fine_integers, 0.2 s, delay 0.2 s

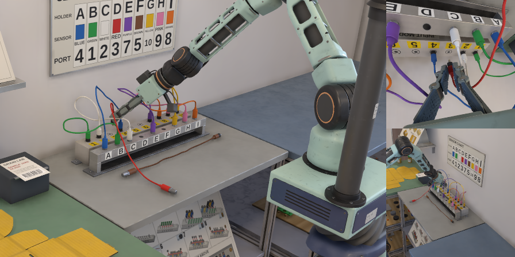R 690 102 126, 64 29 -71, -43 90 -1, 13. Base. Camera -614 1305 855, 59 -70 -39, -74 -67 9
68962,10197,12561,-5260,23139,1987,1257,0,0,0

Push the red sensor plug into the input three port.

69553,10746,11261,-5246,23103,1983,0,-6,-5,-1
